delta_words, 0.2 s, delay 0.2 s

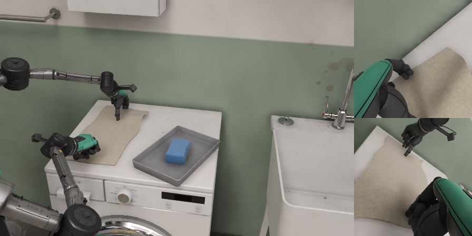R -302 772 1079, 15 94 31, 42 -34 84, 0, tips 21 43 81, 18 43 123, 6 44 74, -10 40 66, -23 39 60. L -225 771 1412, 1 100 2, -19 2 -98, 88, tips 14 4 123, 22 -99 122, 6 -97 124, -10 -40 65, -21 -39 59. Camera 788, 1 49 87, 100 -3 0

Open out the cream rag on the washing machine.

R right 1 down 1 tipaway 0t500501500i499504501m500500500r500500500l500500501 L right 1 down 2 away 6 tipaway 0 close 11t501497501i502508503m499501502r500500500l500499500
